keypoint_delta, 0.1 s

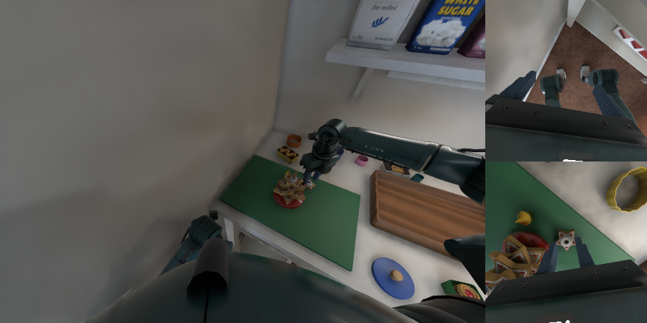R 252 484 400, -1 100 0, 95 1 32, 34. L -84 601 164, 1 100 0, 98 -1 -21, 110. Base. Camera 1315, 0 70 71, 100 0 0

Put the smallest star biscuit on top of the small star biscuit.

R500502499 L500500500
